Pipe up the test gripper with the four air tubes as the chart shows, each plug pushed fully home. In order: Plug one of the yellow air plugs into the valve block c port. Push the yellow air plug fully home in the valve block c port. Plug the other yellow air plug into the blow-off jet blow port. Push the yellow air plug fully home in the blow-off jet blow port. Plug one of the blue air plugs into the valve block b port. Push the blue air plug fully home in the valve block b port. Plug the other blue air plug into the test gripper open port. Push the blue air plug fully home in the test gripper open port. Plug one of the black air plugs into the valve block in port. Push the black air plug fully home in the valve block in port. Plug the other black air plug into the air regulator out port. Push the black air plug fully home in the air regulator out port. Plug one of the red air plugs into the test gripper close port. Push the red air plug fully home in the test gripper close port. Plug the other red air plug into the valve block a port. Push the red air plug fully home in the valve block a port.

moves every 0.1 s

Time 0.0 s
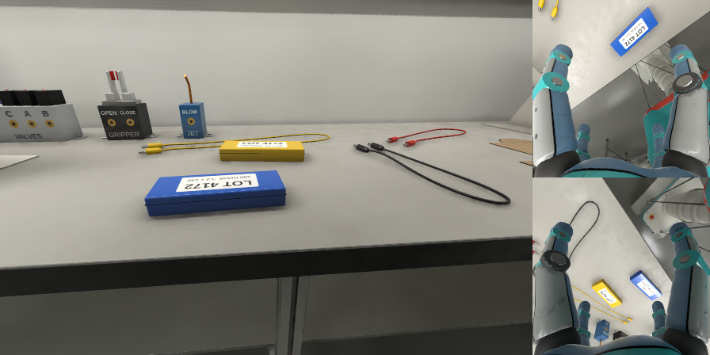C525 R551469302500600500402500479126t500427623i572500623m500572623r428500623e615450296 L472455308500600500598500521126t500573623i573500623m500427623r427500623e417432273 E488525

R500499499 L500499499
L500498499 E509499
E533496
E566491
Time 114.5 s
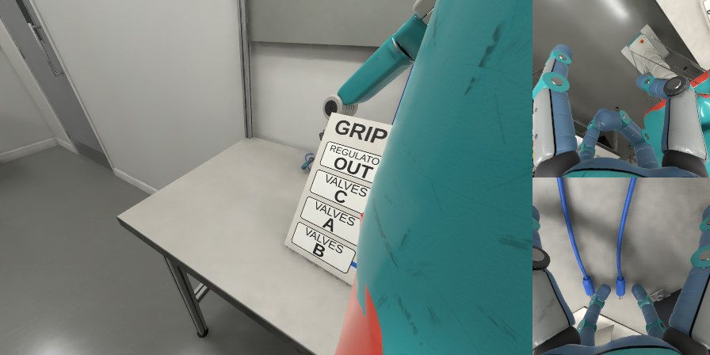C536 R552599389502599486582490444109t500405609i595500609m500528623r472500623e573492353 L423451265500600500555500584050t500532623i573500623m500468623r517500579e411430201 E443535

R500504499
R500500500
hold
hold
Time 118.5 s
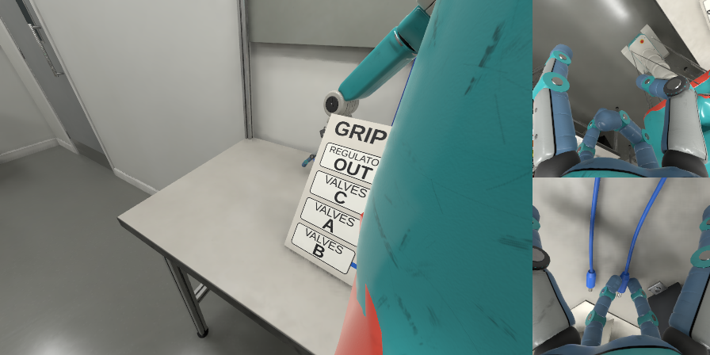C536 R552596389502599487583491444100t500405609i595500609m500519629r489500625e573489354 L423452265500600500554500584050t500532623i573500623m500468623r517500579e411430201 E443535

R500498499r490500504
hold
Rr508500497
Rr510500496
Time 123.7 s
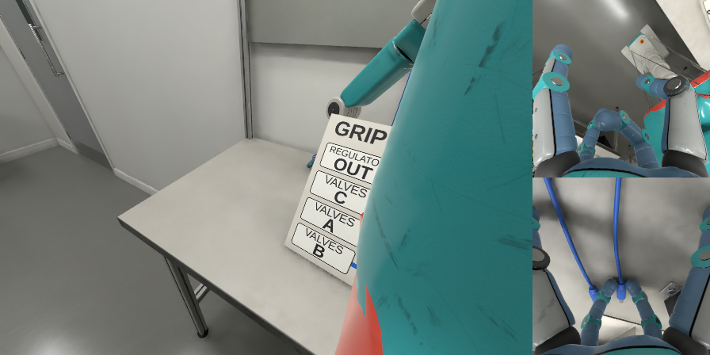C536 R553600390498599486562490422098t500405609i595500609m500517623r484500623e573493353 L423452265500600500554500584050t500532623i573500623m500468623r517500579e411430201 E443535

Rm500494500r506500500
Rm500494500
Rm500494500r506500500
Rm500494500r506500500
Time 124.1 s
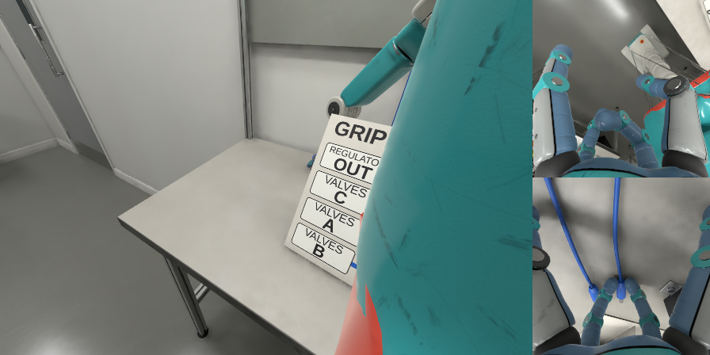C536 R553600390499599486562490422096t500405609i595500609m500515625r486500625e573493353 L423452265500600500554500584050t500532623i573500623m500468623r517500579e411430201 E443535

Rm500492499r508500499
Rm500489496r510500497
Rm500488495r511500495
Rm500491495r507500496
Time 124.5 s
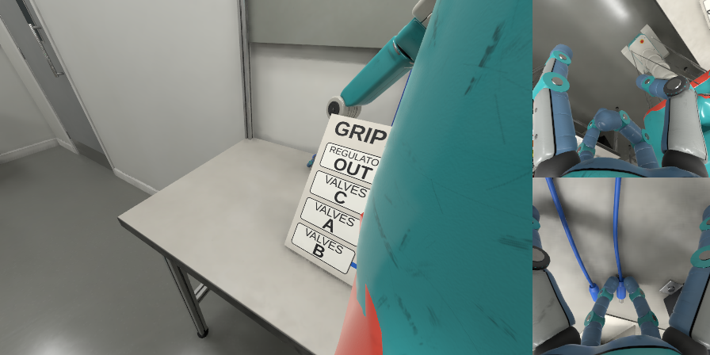C536 R553600390498599486562490422094t500405609i595500609m500513625r487500625e573492353 L423452265500600500554500584050t500532623i573500623m500468623r517500579e411430201 E443535

Rm500493496r505500497
Rm500495497r503500498
Rm500495497r502500498
hold
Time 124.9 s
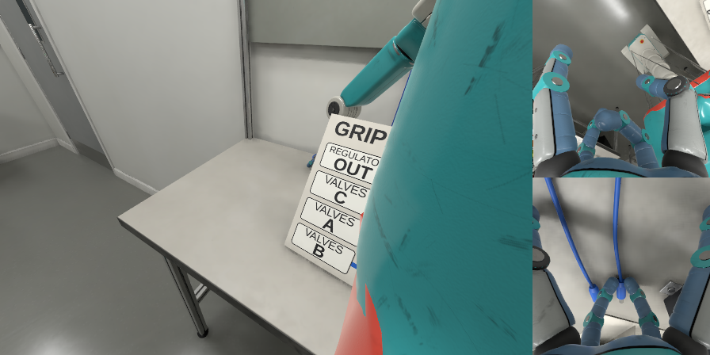C536 R553600390498599486562490422095t500405609i595500609m500514624r486500624e573493353 L423452265500600500554500584050t500532623i573500623m500468623r517500579e411430201 E443535

hold
Rm500507500r493500500
Rm500506500
Rm500506500r493500500
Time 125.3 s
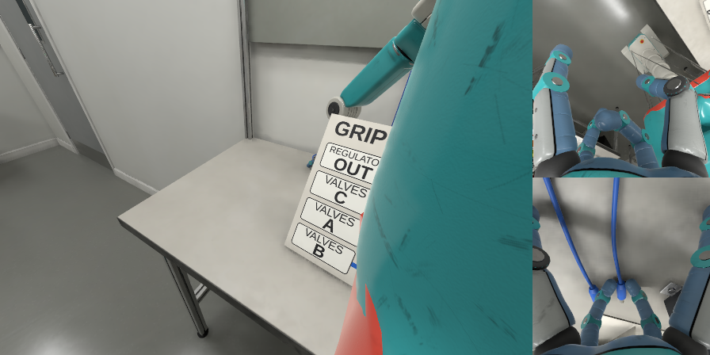C536 R553600390498599486562490422098t500405609i595500609m500517623r482500623e573493353 L423452265500600500554500584050t500532623i573500623m500468623r517500579e411430201 E443535

Rm500508501r491500501
Rm500509502r492500502
Rm500509503r496500503
hold
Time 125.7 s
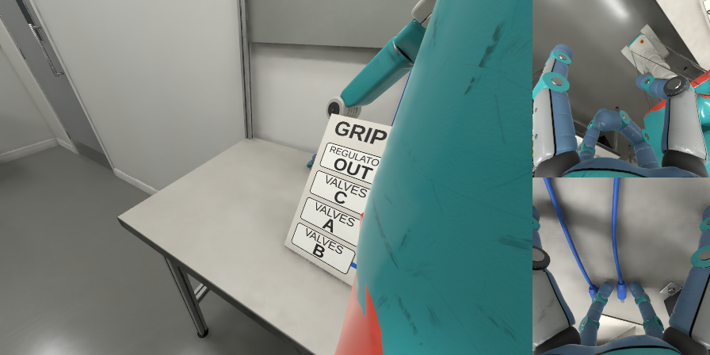C536 R553600390498599486562490422105t500405609i595500609m500524625r477500625e573493353 L423452265500600500554500584050t500532623i573500623m500468623r517500579e411430201 E443535

Rm500495500r506500500
Rm500492500r508500499
Rr509500499
Rm500492499r509500498
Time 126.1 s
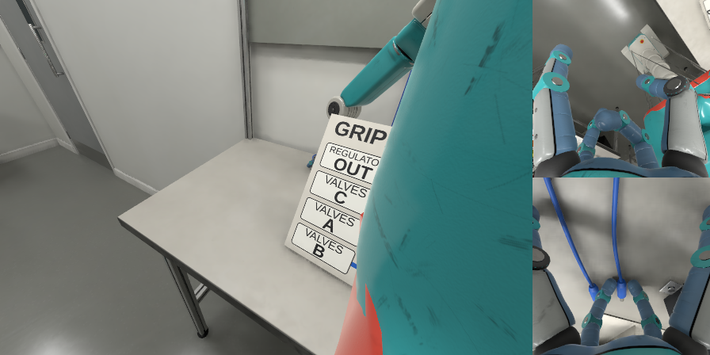C535 R553600390499599486562490422101t500405609i595500609m500520626r484500625e573493353 L423452265500600500554500584050t500532623i573500623m500468623r517500579e411430201 E443535

Rm500490498r502500499
Rm500490497r498500500
Rm500491496r493500501
R499501499m500495497r492500500
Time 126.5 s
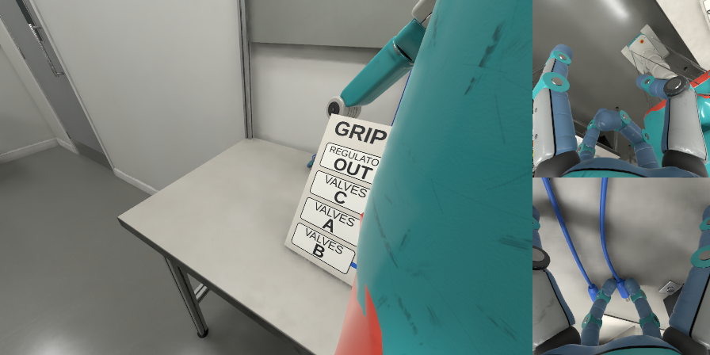C536 R553600390499599486562490422095t500405609i595500609m500514624r483500624e573493353 L423452265500600500554500584050t500532623i573500623m500468623r517500579e411430201 E443535

R499500496m500500498r493500500
Rm500505500r493500501
Rm500508501r495500502
Rm500506502r499500502
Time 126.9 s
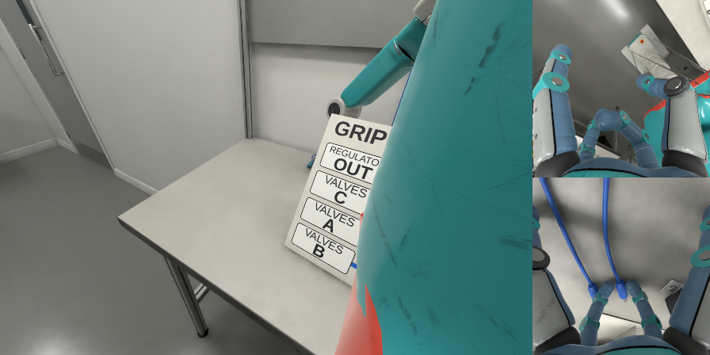C536 R553600389498599486562490422099t500405609i595500609m500519623r478500624e573492353 L423452265500600500554500584050t500532623i573500623m500468623r517500579e411430201 E443535

Rm500502502r505500501
Rm500506499r499500501
Rm500505499r497500501
R501500500r493500500
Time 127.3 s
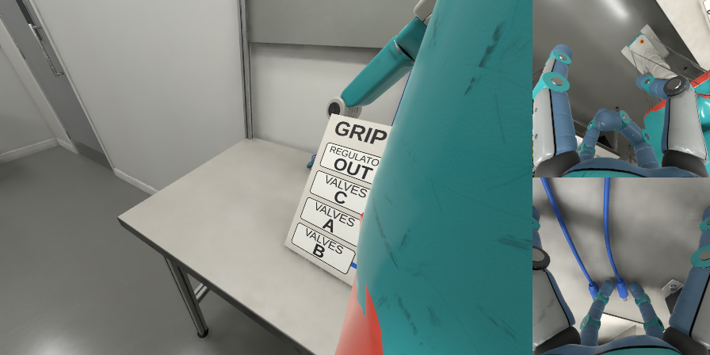C536 R553600389498599486562490422104t500405609i595500609m500524623r479500625e574492353 L423452265500600500554500584050t500532623i573500623m500468623r517500579e411430201 E443535

Rm500502500r494500499
Rr494500499
Rr494500499
hold
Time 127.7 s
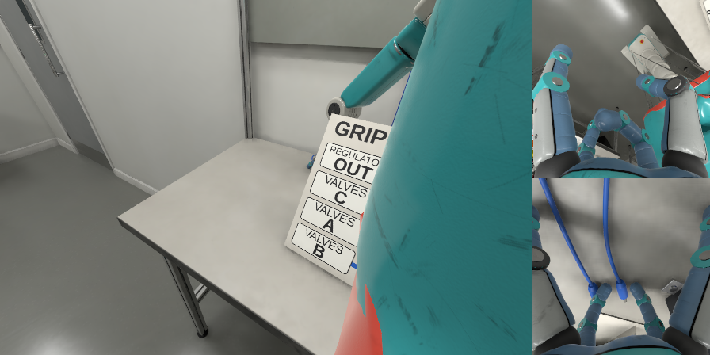C536 R553600388498599486562490422106t500405609i595500609m500525623r473500623e573492353 L423452265500600500554500584050t500532623i573500623m500468623r517500579e411430201 E443535

Rr500500501
Rr503500501
Rr504500501
Rr507500500
Rr508500500
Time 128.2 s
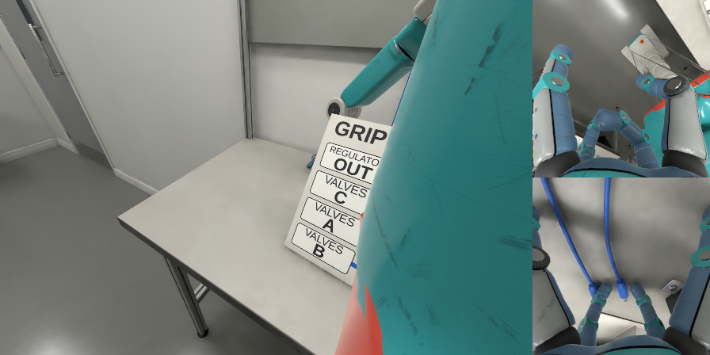C536 R552600388498599486562490422106t500405609i595500609m500525623r475500625e573492353 L423452265500600500554500584050t500532623i573500623m500468623r517500579e411430201 E443535

Rr509500499
R501499500500499500500r508500499
R501499499500497500500r504500499
R500499498500494500500r498500499
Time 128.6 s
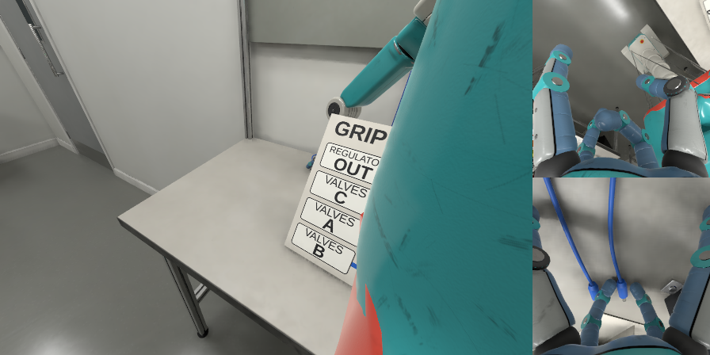C536 R552600388499599486564490424106t500405609i595500609m500525623r483500624e573492353 L423452265500600500554500584050t500532623i573500623m500468623r517500579e411430201 E443535

R500499498500493500500r494500499
R499499499500492500500
R498498499501492500500r493500501
R499498499501493500500r496500501
